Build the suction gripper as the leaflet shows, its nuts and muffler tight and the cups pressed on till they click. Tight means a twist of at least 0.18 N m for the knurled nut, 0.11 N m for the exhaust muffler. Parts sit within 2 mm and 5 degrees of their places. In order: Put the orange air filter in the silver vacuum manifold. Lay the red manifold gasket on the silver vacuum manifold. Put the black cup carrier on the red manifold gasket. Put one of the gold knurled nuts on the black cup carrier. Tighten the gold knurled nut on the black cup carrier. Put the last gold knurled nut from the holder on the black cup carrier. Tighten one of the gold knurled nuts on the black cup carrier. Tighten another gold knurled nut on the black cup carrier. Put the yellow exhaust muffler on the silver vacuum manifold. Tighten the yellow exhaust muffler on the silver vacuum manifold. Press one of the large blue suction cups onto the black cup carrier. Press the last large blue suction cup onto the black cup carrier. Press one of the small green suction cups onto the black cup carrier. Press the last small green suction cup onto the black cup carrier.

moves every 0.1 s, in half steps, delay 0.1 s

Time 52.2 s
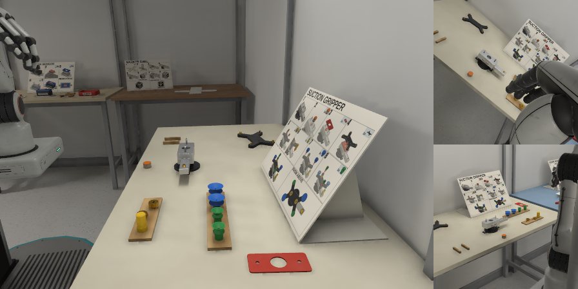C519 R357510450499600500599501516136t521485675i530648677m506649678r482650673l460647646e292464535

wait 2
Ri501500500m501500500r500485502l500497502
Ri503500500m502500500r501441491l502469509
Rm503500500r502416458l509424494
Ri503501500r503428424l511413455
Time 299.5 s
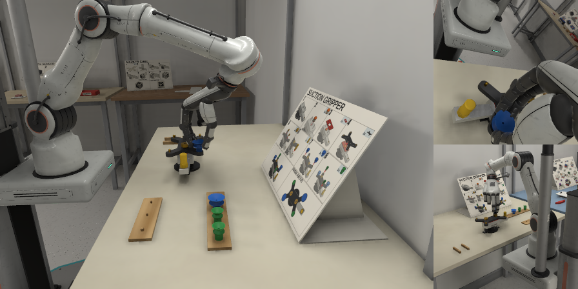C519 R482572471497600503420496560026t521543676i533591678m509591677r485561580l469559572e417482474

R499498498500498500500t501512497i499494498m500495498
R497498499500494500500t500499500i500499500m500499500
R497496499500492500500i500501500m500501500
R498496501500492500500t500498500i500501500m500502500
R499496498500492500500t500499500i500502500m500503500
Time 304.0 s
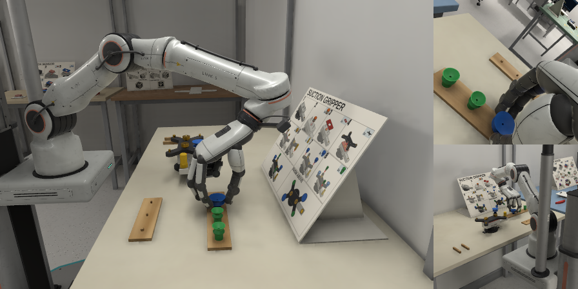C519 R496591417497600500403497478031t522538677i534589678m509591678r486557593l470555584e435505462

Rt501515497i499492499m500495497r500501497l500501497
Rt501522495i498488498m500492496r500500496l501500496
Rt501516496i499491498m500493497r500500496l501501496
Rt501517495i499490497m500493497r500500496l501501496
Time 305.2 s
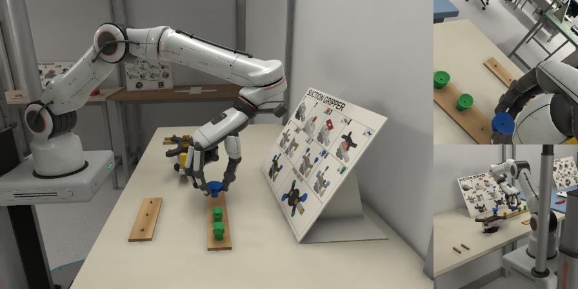C519 R494583422497600499405497470027t521540676i534588678m509589677r486559581l469559574e429496466

R458438597500464500500
R456438598499464503500r500502499
R456444598499464503500
R456452601499464503500
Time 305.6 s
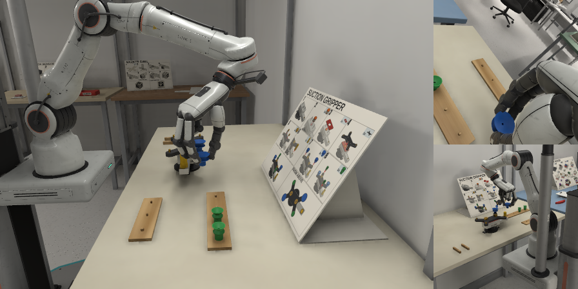C519 R485569443499600498416498445027t522541676i534588678m508589677r485560580l469559573e413479479

R454464605501462504500
R453476608502460503500i497486495m500491497
R451488612501458502500
R451498609501460502500
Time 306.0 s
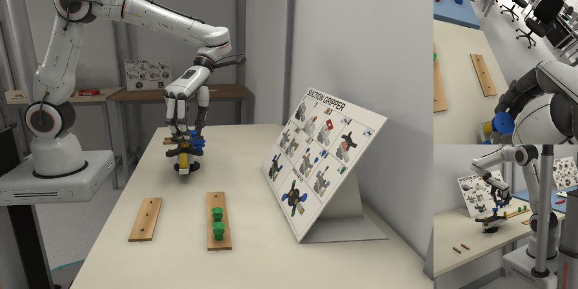C519 R476562466499600497436497423027t522541676i534588678m508589677r486561579l469559572e395470488

R451504612501460502500
R451508609501460502500
R454510605504460502500
R457512600504462502500
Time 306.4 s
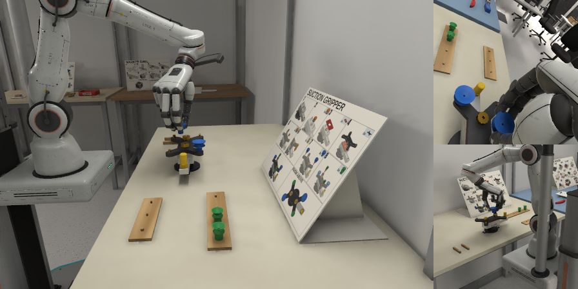C519 R466562490499600496463496407027t522541676i534588678m509589677r486561579l469559572e382466492

R464512581503470501500
R474508557503478501500
R488502528504488502500
R497500507
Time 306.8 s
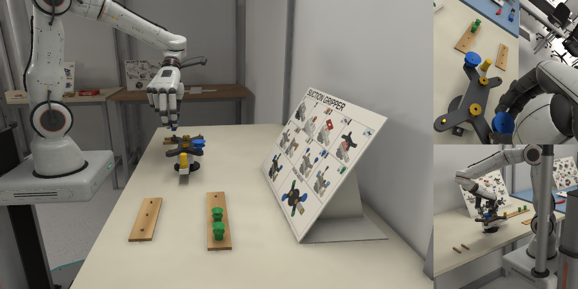C519 R458565509500600495487495401027t522541676i534588678m509589677r486561579l469559572e376465493

hold
hold
R499498498
hold
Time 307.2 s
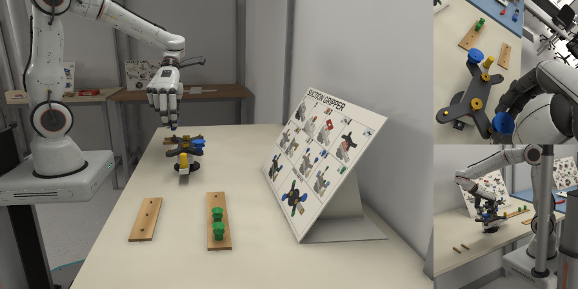C519 R457565510499600497488497401027t522541676i534588678m509589677r486561579l469559572e376465493

R499502498
R502510496
R502516496
R501516497
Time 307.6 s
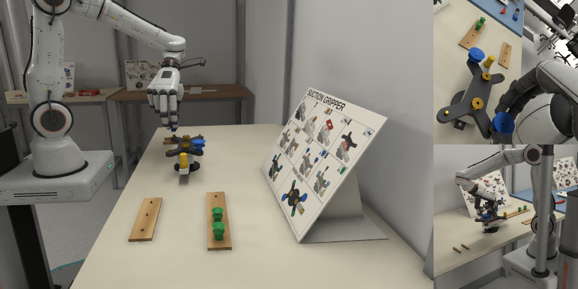C519 R458567510499600497488497401027t522541676i534588678m509589677r486561579l469559572e376465493

R499512498
R499510498
R499508498
R499508498
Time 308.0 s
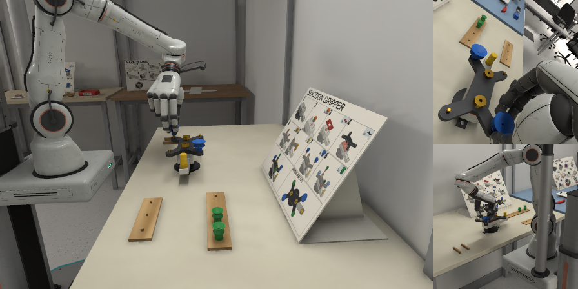C519 R458570509499600497488497401027t522541676i534588678m509589677r486561579l469559572e377465494

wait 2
R499502498
Ri498485495m500492497
hold
R499506498
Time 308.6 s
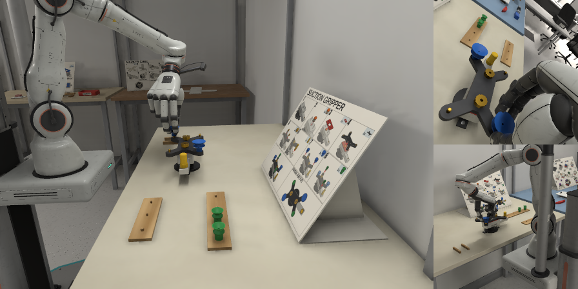C519 R458570509499600497488497401026t522541676i534588678m509589677r486561579l469559572e377465494

R499514498
R500518500
R498522501
R497522499
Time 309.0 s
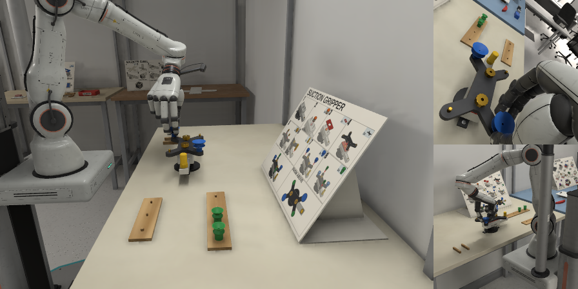C519 R458571509499600497488497401026t521541676i534587678m509589677r486561579l469559572e378465495

R499516498t503524493i497488496m499490496
R499510498
R499502498
R497496499
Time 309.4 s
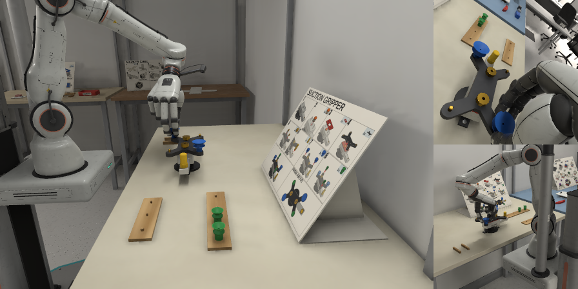C519 R458572510500600497488497401026t521541676i534588678m508589677r486561579l469559572e378466495

hold
hold
R499498498500496500500t502518495i499490497m500492497
R499498498500494500500t501506499i500497499m500497499
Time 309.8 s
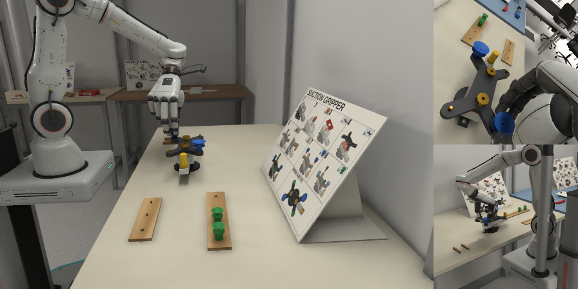C519 R458572510499600497489497401026t521541676i534588678m508589677r486561579l469559572e378466495

R499498498500494500500t500499500i500501500m500501500
R499496498500494500500t499499500i499501500m500502500
R499494498500492500500t499498500i499502500m500502500
R499492498500492500500t499498500i500502500m500502500
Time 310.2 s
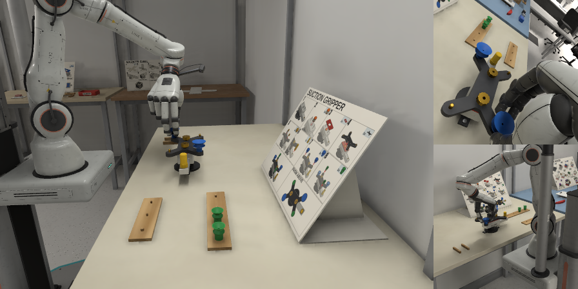C519 R458572510499600497494496400031t521539676i534590678m508591677r486561579l469559572e377465494

R499484498t500495500i500507500m500506500r500499502l500499502
R501474494t500497500i500505500m500504500l501498503
R508460477502506499500t500492500i500510499m501509500r500496505l501497504
R515454455500514500500t500498500i500503500m501503500r500498507l501498507
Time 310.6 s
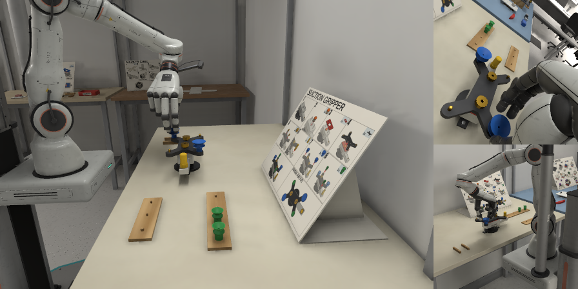C519 R458567509499600497496497400041t521535676i534597678m508597678r486560582l469557575e375465493

R527468423500524500500t500495500i500506500m501506500
R539490398500530500500t501500500i500501500m500501500r500500504l501500505
R542502386498534501500r500500503
R542502386497536499500t500502500r500499506l501500504
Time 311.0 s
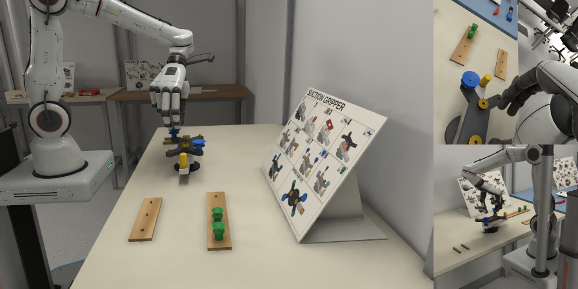C519 R465562491499600498477498403050t521530676i534602678m509602678r486558589l470556581e376465491

R540500385497536499500t500505500i500498500m500498500r500500503l500500502
R538502386497534499500t500502500r500500503l500500502
R539508388497534499500t500503500
R541514387497534499500t500507498i500496499m500496499r500501497l501500497
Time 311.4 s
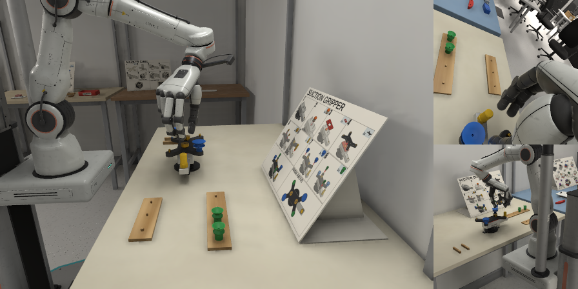C519 R474562466498600499452498412045t521534676i534600678m509600678r486557593l470556584e387467489

R539520388497534499500t500501500i499500500m500499500r500500501l501500500
R539526388496534498500t500503500i500498500m500498500r500500499l500500499
R540530389496532498500t500497501i500502501m500501501r500499502l500500502
R540534392499532498500t500503500i500499500m500498500r500500499l500500499
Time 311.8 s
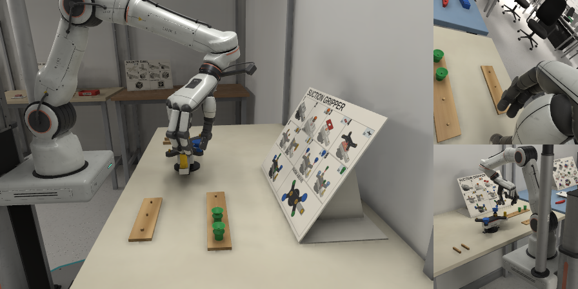C519 R483567441497600499431497428040t521537676i533599678m509598677r486557593l470556584e403473482

R537536392499532498500t500498500i500499500m500499500r500500501l500500501
R537536392497532499500t500499500i500498500
R538534396496530498500
R533532404498528497500
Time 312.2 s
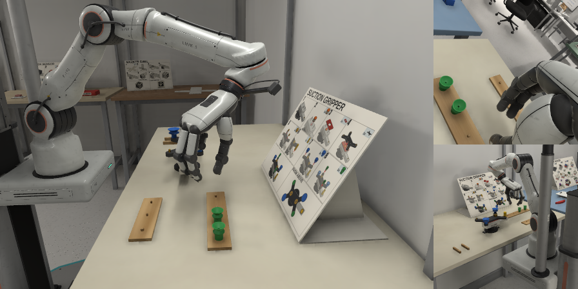C519 R493576415496600499414496450040t521536676i533597678m509597678r486557593l469556584e425491467

R524524425498522497500
R515516451498514497500
R507506478
R502500496499500498500
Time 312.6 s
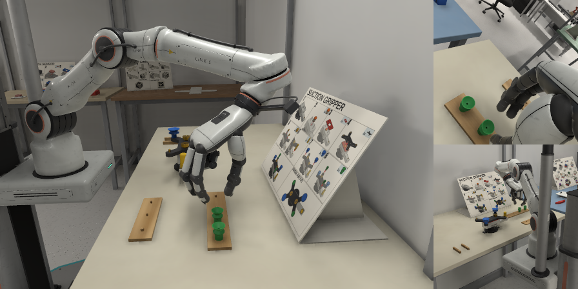C519 R496580403497600500408497461040t521536676i533597678m509597678r486557593l469556584e431501459

hold
hold
hold
hold
hold
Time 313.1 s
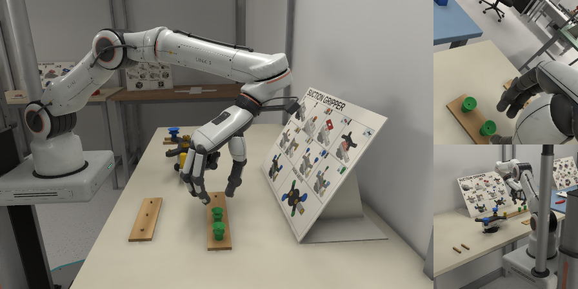C519 R497580403497600499408497461040t521536676i533597678m509597678r486557593l469556584e432502459

R499496503
hold
hold
hold
R499524496
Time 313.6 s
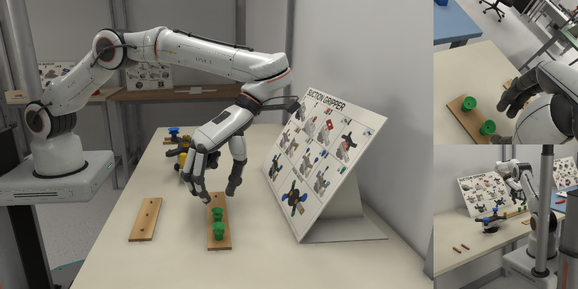C519 R497580403497600499408497461040t521536676i533597678m509597678r486557593l469556584e432502459

R502546489
R500554490
R498540497
R497522502
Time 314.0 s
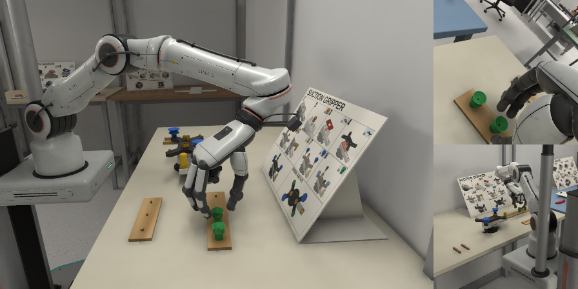C519 R497590401497600499408497461040t521536676i533597678m509597678r486557593l469556584e434506458

R498504501
hold
Rt500501500i500497500m500498500
Rt500504500i500495500m500495500
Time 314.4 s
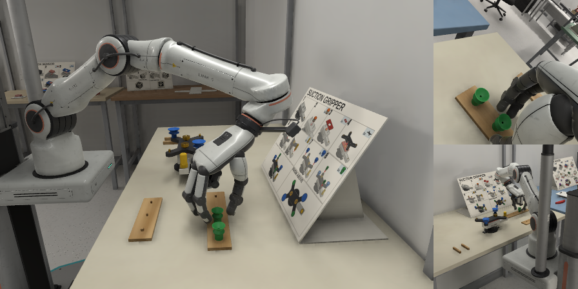C519 R497591402497600499408497461040t521536676i533597678m509597678r486557593l469556584e434506458

hold
Ri500495500m500495500
Rt500503500i500495500m500495500
Rt500503500i500495500
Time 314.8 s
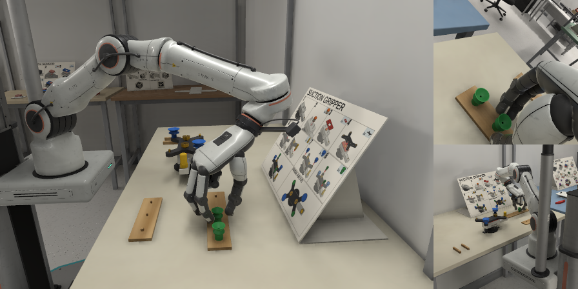C519 R497591401497600499408497460030t521540676i533591678m509592678r486557593l469556584e434506458

Rt500503500i500495500m500495500
Rt500503500i500495500m500495500
Rt500504500i500495500m500495500
Ri500495500m500495500
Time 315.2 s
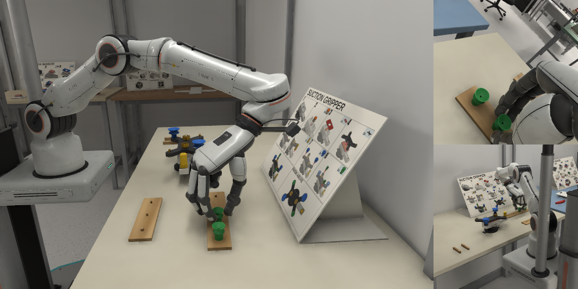C519 R497591401497600499408497460021t522543676i534585678m509585678r486557593l469556584e434506458

Rt500504500i500499500m500501500
Rt500504501m500501500
Rt500503499i499497499m500497499
Rt501509497i499492498m500492497r500500497l501500497
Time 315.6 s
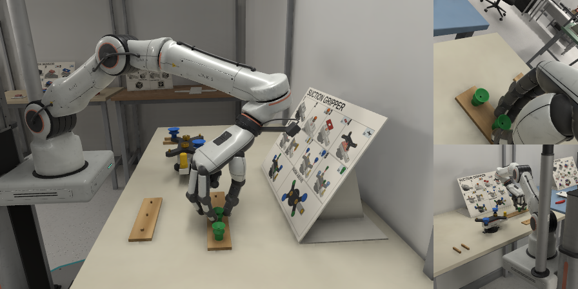C519 R497591401497600499408497461017t522547677i534584679m509585678r486557593l469556584e434506458

Rt501512496i499490497m499491497r500500496l501501496
Rt501513496r500500496
Rt501515496i498491497m499492497r500500496l501501496
Rt501517495i498491497m500492497r500500496
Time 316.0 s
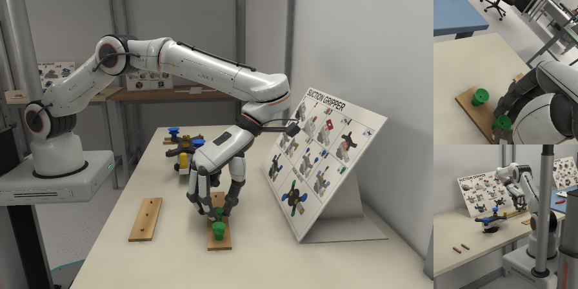C519 R497591401497600499408497461013t522548676i534582678m508583678r486557589l470557581e434506458

Rt502517494m500491496r500501496l501501497
Rt502518494i498490496r500501496l500501497
R498494501r499501496l500501497
R498490501r499501496l500501497
